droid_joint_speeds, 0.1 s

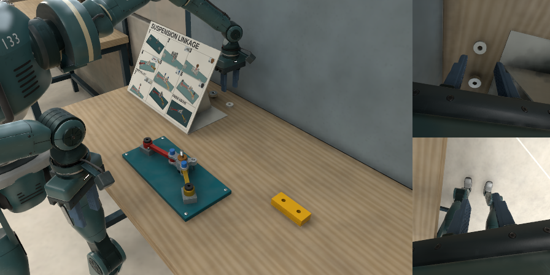R joints 97 10 -104 106 -86 76 70, 352 26 153, 0 0 -100, 41 -91 0, 38. L joints 27 108 -87 65 140 -52 111, 120 750 87, 0 0 -100, -12 -99 0, 46. Torso joints 474. Base. Camera 859 -147 687, -56 58 -59, 72 69 -1

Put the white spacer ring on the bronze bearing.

[0.00, 0.01, 0.00, 0.01, 0.00, 0.00, 0.01, 0.66, 0.03, -0.19, -0.17, -0.14, 0.11, 0.12, -0.09, 0.58, 0.000, 0.000, 0.000, 0.00]
